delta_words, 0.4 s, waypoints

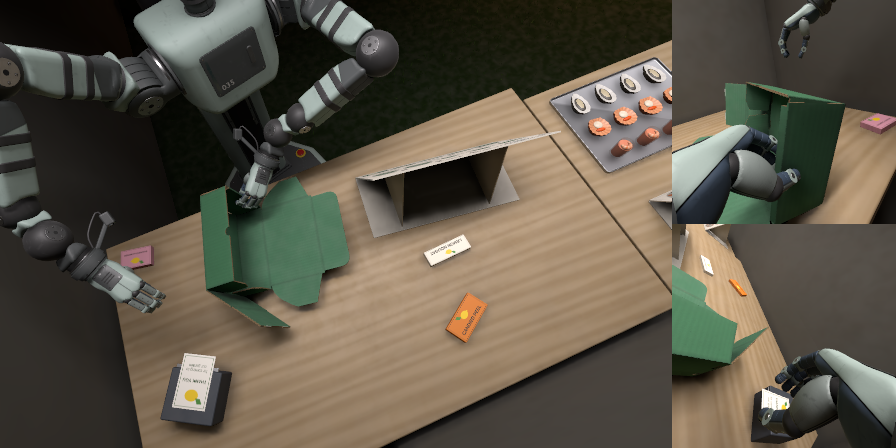R -423 723 138, 17 98 -11, 81 -20 -55, 32, tips 12 17 104, 18 61 105, 3 62 106, -10 63 102. L -307 855 409, -66 73 -15, -9 13 99, 3, tips 13 -35 103, 18 -51 104, 2 -49 105, -11 -48 101. Base. Camera 1732, -6 93 36, 100 6 0

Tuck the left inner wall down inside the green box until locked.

R right 0 open 1t500500501i500501500m500501499r500500500 L left 20 up 7 near 4 tipaway 2 cw 1 tipright 12 close 3t504475486i499513495m502514492r501504499 B500500500
